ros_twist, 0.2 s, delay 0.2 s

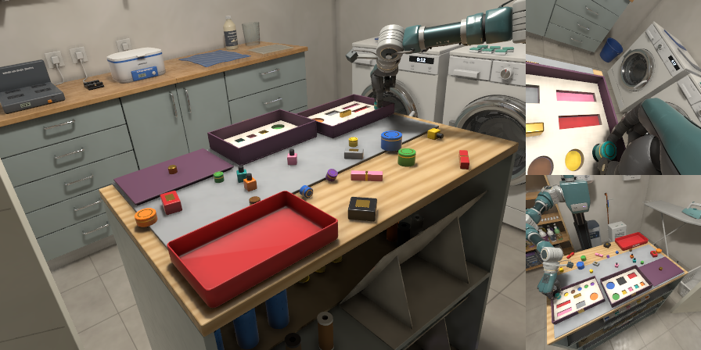R 734 -255 54, 1 -4 -100, 81 -59 3, 10, tips 16 29 124, 16 62 125, 7 45 63, -10 42 56, -22 42 51. Base. Camera -143 637 449, 79 -42 -45, -51 -85 -10

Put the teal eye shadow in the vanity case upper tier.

twist: {linear: {x: -0.007, y: 0.007, z: -0.010}, angular: {x: 0.00, y: 0.00, z: 0.00}}
gripper: {position: 0.000}
thumb: {thumb_x: 0.000, thumb_y: 0.000, thumb_z: 0.000}
index: {index_x: 0.000, index_y: 0.000, index_z: 0.000}
middle: {middle_x: 0.000, middle_y: 0.000, middle_z: 0.000}
ring: {ring_x: 0.000, ring_y: 0.000, ring_z: 0.000}
little: {little_x: 0.000, little_y: 0.000, little_z: 0.000}
cmd_vel: {linear: {x: 0.000, y: 0.000}, angular: {z: 0.00}}
